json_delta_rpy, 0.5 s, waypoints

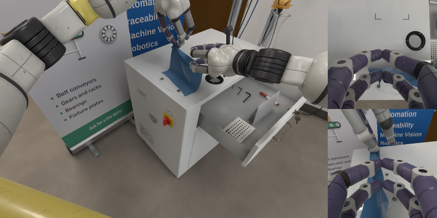R 871 82 1020, 66 67 -34, 71 -70 0, 0, tips 29 -10 235, 29 9 236, -29 12 236, -29 -13 236. L 967 181 1047, 33 -24 -91, -57 -82 1, 0, tips 29 9 235, 29 -10 236, -29 -14 236, -29 11 236. Camera 149 23 1400, 67 20 -71, 28 -96 0

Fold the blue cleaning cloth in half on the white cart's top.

{"right": {"position": {"x": 51.2, "y": -36.2, "z": -52.1}, "rotation": {"roll": 0.1, "pitch": 0.1, "yaw": -0.4}, "thumb": {"thumb_x": 0.0, "thumb_y": 15.3, "thumb_z": -7.1}, "index": {"index_x": 0.0, "index_y": -23.6, "index_z": -11.1}, "middle": {"middle_x": 0.0, "middle_y": -24.2, "middle_z": -11.3}, "ring": {"ring_x": 0.0, "ring_y": 23.9, "ring_z": -11.7}}, "left": {"position": {"x": 50.9, "y": -34.2, "z": -50.1}, "rotation": {"roll": -2.4, "pitch": -4.1, "yaw": 0.1}, "thumb": {"thumb_x": 0.0, "thumb_y": -16.5, "thumb_z": -7.7}, "index": {"index_x": 0.0, "index_y": 25.2, "index_z": -11.8}, "middle": {"middle_x": 0.0, "middle_y": 24.7, "middle_z": -11.7}, "ring": {"ring_x": 0.0, "ring_y": -24.7, "ring_z": -11.7}}}
